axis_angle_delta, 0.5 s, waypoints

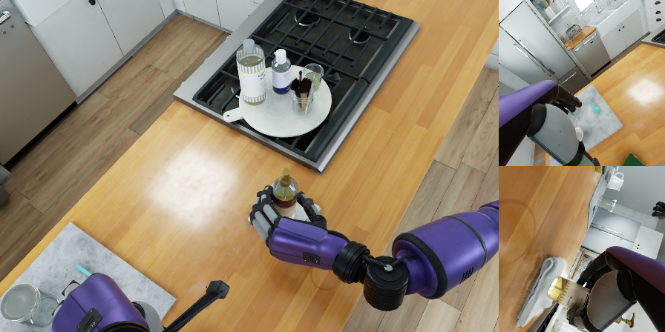R 865 -292 111, 66 -68 -31, 72 70 0, 57, tips 27 38 218, 37 122 219, 7 121 219, -22 120 212, -48 120 191. L 907 142 312, 0 0 -100, -100 0 0, 168, tips 26 18 216, 37 -182 218, 7 -183 219, -22 -184 213, -49 -181 180. Camera 615 90 1060, 35 -38 -85, -82 -57 -9

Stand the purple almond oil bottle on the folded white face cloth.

right position: -0.1 0.0 -1.2; rotation: -0.81 -0.48 0.34 0.1; gripper: 4.2; thumb: -0.2 2.1 -0.4; index: 0.0 -1.1 -0.3; middle: 0.0 -0.5 -0.1; ring: 0.1 -0.3 0.0; little: 0.0 0.0 0.0
left position: 0.0 0.0 0.0; rotation: -0.22 -0.97 -0.04 0.1
